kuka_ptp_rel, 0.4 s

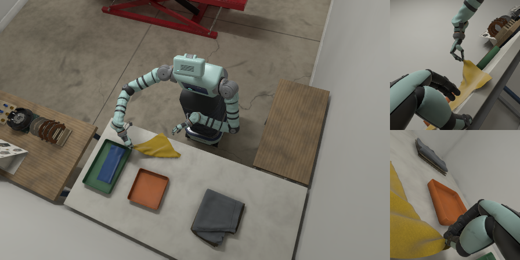R joints 60 67 -34 79 118 -59 -17, 648 -294 114, 19 20 -96, 68 68 28, 0, tips 11 31 102, 17 34 102, 4 34 103. L joints 42 28 -70 123 -18 -68 90, 419 -75 15, 58 -40 -71, -58 41 -70, 36, tips 13 -15 104, 18 -64 106, 4 -64 105. Torso joints 172. Base. Camera 856 421 1580, -30 -21 -93, -35 93 -10

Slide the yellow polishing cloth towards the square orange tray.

R: PTP_REL {A1 0.01, A2 -0.10, A3 -0.04, A4 -0.11, A5 -0.04, A6 0.00, A7 -0.05}
L: PTP_REL {A1 -1.28, A2 -19.93, A3 0.26, A4 -17.20, A5 -6.06, A6 -10.95, A7 3.42}
L: GRIP(35.9)
